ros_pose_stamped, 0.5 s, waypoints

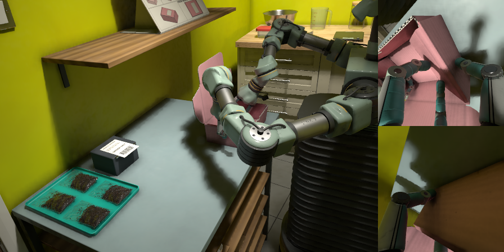R 513 29 821, 55 1 -83, -23 96 -14, 5, tips 0 -18 143, 3 6 141, -6 2 141. L 461 239 863, 0 -35 -94, 1 94 -35, 48, tips 0 37 146, 24 -16 145, -26 -16 145. Base. Camera 87 1147 1413, 45 -75 -48, -88 -47 -8
right_pose: {position: {x: 0.5129, y: 0.0289, z: 0.8212}, orientation: {x: -0.130, y: 0.948, z: -0.032, w: 0.288}}
right_gripper: {position: 0.0050}
right_thumb: {thumb_x: 0.0000, thumb_y: -0.0184, thumb_z: 0.1434}
right_index: {index_x: 0.0029, index_y: 0.0058, index_z: 0.1410}
right_middle: {middle_x: -0.0061, middle_y: 0.0025, middle_z: 0.1409}
left_pose: {position: {x: 0.4606, y: 0.2388, z: 0.8634}, orientation: {x: 0.006, y: 0.984, z: -0.175, w: 0.000}}
left_gripper: {position: 0.0484}
left_thumb: {thumb_x: 0.0000, thumb_y: 0.0368, thumb_z: 0.1459}
left_index: {index_x: 0.0243, index_y: -0.0162, index_z: 0.1450}
left_middle: {middle_x: -0.0261, middle_y: -0.0161, middle_z: 0.1448}
base: {forward: 0.0000, left: 0.0000, turn_left: 0.000}

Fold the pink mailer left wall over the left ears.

right_pose: {position: {x: 0.5123, y: 0.0299, z: 0.8198}, orientation: {x: -0.130, y: 0.949, z: -0.031, w: 0.286}}
right_gripper: {position: 0.0180}
right_thumb: {thumb_x: 0.0000, thumb_y: 0.0068, thumb_z: 0.1285}
right_index: {index_x: -0.0190, index_y: -0.0114, index_z: 0.1183}
right_middle: {middle_x: 0.0194, middle_y: -0.0112, middle_z: 0.1186}
left_pose: {position: {x: 0.4600, y: 0.2470, z: 0.8467}, orientation: {x: 0.006, y: 0.996, z: -0.092, w: -0.002}}
left_gripper: {position: 0.0552}
left_thumb: {thumb_x: 0.0000, thumb_y: 0.0345, thumb_z: 0.1470}
left_index: {index_x: 0.0314, index_y: -0.0177, index_z: 0.1471}
left_middle: {middle_x: -0.0312, middle_y: -0.0177, middle_z: 0.1468}
base: {forward: -0.0001, left: -0.0002, turn_left: 0.000}
